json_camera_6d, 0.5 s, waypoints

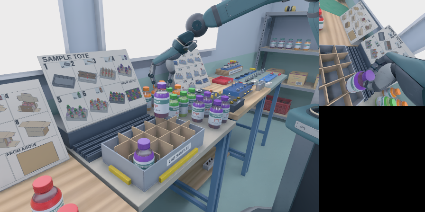R 9 -84 741, -2 93 37, -99 -8 15, 28, tips 15 24 124, 22 68 126, 4 66 125. Base. Camera 412, 3 -93 -37
{"arm": {"position": [0.009, -0.084, 0.741], "rotation": [-0.170, 0.363, -0.916, -0.985, -0.078, 0.152], "gripper": 0.028, "thumb": [0.015, 0.024, 0.124], "index": [0.022, 0.068, 0.126], "middle": [0.004, 0.066, 0.125]}, "base": [0.000, 0.000, 0.000]}

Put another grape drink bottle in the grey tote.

{"arm": {"position": [-0.099, -0.038, 0.650], "rotation": [-0.006, 0.377, -0.926, -1.000, -0.026, -0.005], "gripper": 0.013, "thumb": [0.018, 0.046, 0.118], "index": [0.020, 0.053, 0.122], "middle": [0.004, 0.061, 0.123]}, "base": [0.000, 0.000, 0.000]}
